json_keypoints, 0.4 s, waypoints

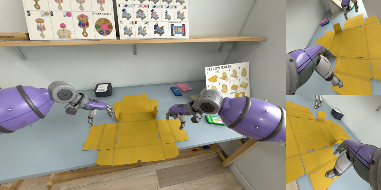R 505 -208 62, -3 -3 -100, 82 57 -4, 45, tips 15 6 125, 15 88 126, 6 43 73, -10 40 65. L 540 172 87, -7 8 -99, -60 79 10, 90, tips 15 6 124, 21 -99 125, 4 -99 125, -12 -99 122. Base. Head -6 35. Camera 193 -9 478, 81 -8 -58, -10 -100 0
{"right": {"points": [508.2, -204.0, 181.5, 478.3, -226.5, 62.9, 531.8, -189.3, 60.2], "thumb": [15.2, 5.5, 125.0], "index": [14.9, 88.0, 126.1], "middle": [6.2, 43.5, 73.4], "ring": [-9.9, 40.0, 65.3]}, "left": {"points": [548.0, 162.4, 206.7, 506.6, 215.5, 93.1, 573.2, 128.3, 81.7], "thumb": [14.9, 5.9, 124.3], "index": [21.1, -99.2, 125.2], "middle": [3.6, -99.5, 124.8], "ring": [-12.3, -99.4, 121.7]}, "base": [0.0, 0.0, 0.000], "head": [-0.098, 0.619]}

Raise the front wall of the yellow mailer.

{"right": {"points": [440.1, -168.7, 180.1, 420.5, -180.1, 57.8, 477.2, -148.4, 63.1], "thumb": [14.9, 4.9, 122.1], "index": [15.0, 86.5, 119.8], "middle": [6.1, 43.4, 74.8], "ring": [-9.9, 40.0, 66.7]}, "left": {"points": [539.8, 77.9, 203.0, 516.1, 133.4, 86.6, 556.9, 36.5, 79.8], "thumb": [14.9, 3.8, 124.8], "index": [21.1, -97.1, 125.7], "middle": [3.6, -97.3, 125.8], "ring": [-12.3, -98.1, 121.7]}}
